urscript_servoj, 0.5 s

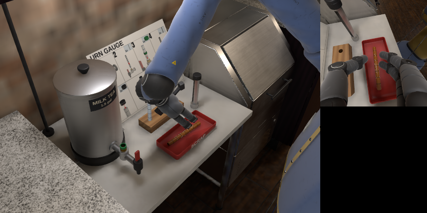R joints 135 -7 -132 111 -72 52 31, 557 -39 100, -26 -56 -78, -86 51 -8, 31, tips 0 -28 176, 15 25 178, -15 26 178. Torso joints 455. Camera 264 761 891, 33 -67 -66, -90 -44 -1
servoj([2.3521, -0.1186, -2.2982, 1.9348, -1.2653, 0.9003, 0.5384])
rq_move(204)
set_thumb([0.000, -0.028, 0.176])
set_index([0.015, 0.025, 0.178])
set_middle([-0.015, 0.026, 0.178])
set_torso([0.455])

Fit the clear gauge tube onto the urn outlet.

servoj([2.3541, 0.0397, -2.2277, 1.8925, -1.2645, 0.9115, 0.8254])
rq_move(203)
